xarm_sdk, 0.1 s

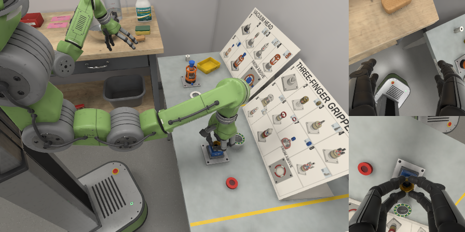R 500 -355 74, 1 0 -100, 2 100 0, 4, tips 19 -10 146, 18 10 145, -18 10 145, -18 -10 145. L 458 353 138, 35 -3 -94, 59 -77 25, 126, tips 18 74 147, 18 -74 147, -18 -74 147, -18 74 147. Base. Camera 152 -595 690, 36 54 -76, 83 -56 0
right.set_servo_cartesian([500.0, -355.3, 73.5, -180.0, 0.3, 179.0])
right.set_gripper_position(26)
right.move_thumb(19.0, -9.5, 145.5)
right.move_index(18.4, 10.4, 144.6)
right.move_middle(-18.4, 10.3, 144.9)
right.move_ring(-18.4, -10.2, 144.8)
left.set_servo_cartesian([457.6, 353.0, 138.3, 165.3, -14.5, 41.6])
left.set_gripper_position(850)
left.move_thumb(18.4, 74.0, 146.6)
left.move_index(18.4, -74.1, 146.5)
left.move_middle(-18.4, -74.1, 146.5)
left.move_ring(-18.4, 74.1, 146.5)
base.move(0.0, 0.0, 0.0)

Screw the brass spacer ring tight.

right.set_servo_cartesian([499.7, -356.0, 72.8, -179.9, -0.2, 149.5])
right.set_gripper_position(0)
right.move_thumb(18.0, -0.9, 141.8)
right.move_index(18.4, -1.1, 139.7)
right.move_middle(-18.4, -2.1, 139.8)
right.move_ring(-18.4, 1.9, 139.2)
base.move(0.0, -0.1, 0.0)
